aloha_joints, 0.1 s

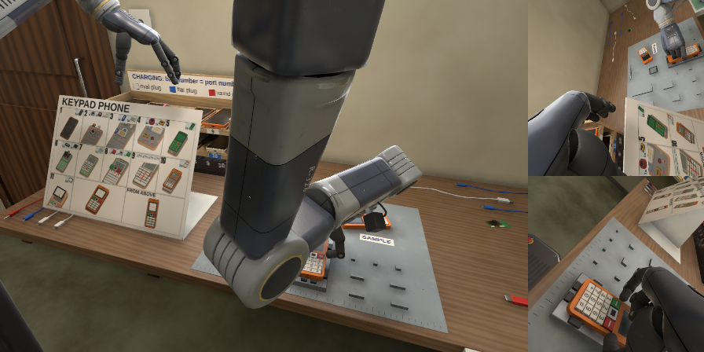R joints -47 9 80 84 22 -106 -121, 332 -211 843, 0 0 -100, -4 100 0, 29, tips 16 17 107, 16 77 107, 7 45 64, -10 43 57, -22 41 53. L joints 62 61 -63 107 86 -90 -29, 429 196 1153, 0 0 -100, -42 91 0, 96, tips 15 12 123, 21 -106 124, 4 -106 125, -13 -107 122, -28 -104 102. Torso joints 731. Base. Camera -141 -245 1294, 83 25 -49, 29 -96 1
[1.088, 1.057, -1.093, 1.861, 1.494, -1.568, -0.511, 1.00, 0.015, 0.012, 0.123, 0.021, -0.106, 0.124, 0.004, -0.106, 0.125, -0.013, -0.107, 0.122, -0.028, -0.104, 0.102, -0.823, 0.162, 1.392, 1.462, 0.386, -1.847, -2.106, 0.30, 0.016, 0.017, 0.107, 0.016, 0.077, 0.107, 0.007, 0.045, 0.064, -0.010, 0.043, 0.057, -0.022, 0.041, 0.053, 0.731, 0.000, 0.000, 0.000]

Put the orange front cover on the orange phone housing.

[1.088, 1.058, -1.092, 1.861, 1.495, -1.569, -0.511, 1.00, 0.015, 0.012, 0.123, 0.021, -0.106, 0.124, 0.004, -0.106, 0.125, -0.013, -0.107, 0.122, -0.028, -0.104, 0.102, -0.825, 0.160, 1.393, 1.458, 0.386, -1.842, -2.106, 0.36, 0.015, 0.013, 0.110, 0.015, 0.081, 0.111, 0.007, 0.045, 0.064, -0.010, 0.043, 0.057, -0.021, 0.040, 0.053, 0.731, 0.000, 0.000, 0.000]
